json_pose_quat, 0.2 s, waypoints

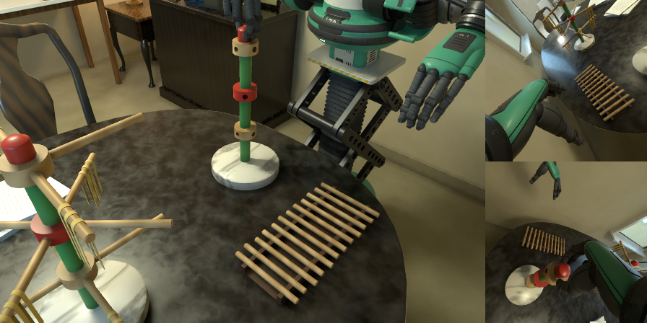R 524 71 386, 1 -1 -100, 27 96 -1, 36, tips 15 22 124, 24 72 125, 7 72 126, -10 40 66, -22 39 60. L 411 444 314, 0 0 -100, -100 0 0, 96, tips 15 12 123, 21 -106 124, 4 -106 125, -13 -107 122, -28 -104 102. Base. Camera 1019 674 627, -50 -61 -61, -78 63 0
{"right": {"position": [0.524, 0.071, 0.386], "rotation": [0.006, 0.136, 0.991, -0.005], "gripper": 0.036, "thumb": [0.015, 0.022, 0.124], "index": [0.024, 0.072, 0.125], "middle": [0.007, 0.072, 0.126], "ring": [-0.010, 0.040, 0.066], "little": [-0.022, 0.039, 0.060]}, "left": {"position": [0.411, 0.444, 0.314], "rotation": [0.000, -0.707, 0.707, 0.000], "gripper": 0.096, "thumb": [0.015, 0.012, 0.123], "index": [0.021, -0.106, 0.124], "middle": [0.004, -0.106, 0.125], "ring": [-0.013, -0.107, 0.122], "little": [-0.028, -0.104, 0.102]}, "base": [0.000, 0.000, 0.000]}

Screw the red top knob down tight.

{"right": {"position": [0.524, 0.072, 0.385], "rotation": [0.000, -0.125, 0.992, 0.002], "gripper": 0.024, "thumb": [0.015, 0.028, 0.124], "index": [0.024, 0.065, 0.125], "middle": [0.006, 0.068, 0.125]}, "left": {"position": [0.411, 0.444, 0.313]}}
